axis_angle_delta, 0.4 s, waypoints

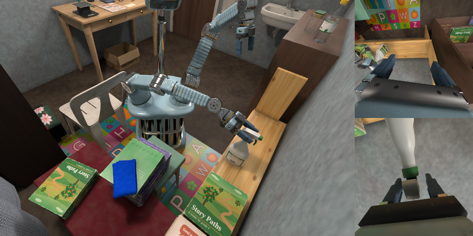R 656 374 827, 68 68 -26, -71 71 0, 60. L 206 452 1010, 29 17 -94, -50 87 0, 94. Camera 1108 -86 1476, -66 14 -73, 13 99 7

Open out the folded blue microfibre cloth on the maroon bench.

right position: -4.8 -5.8 2.3; rotation: -0.60 0.70 -0.39 1.6
left position: 0.0 0.0 0.0
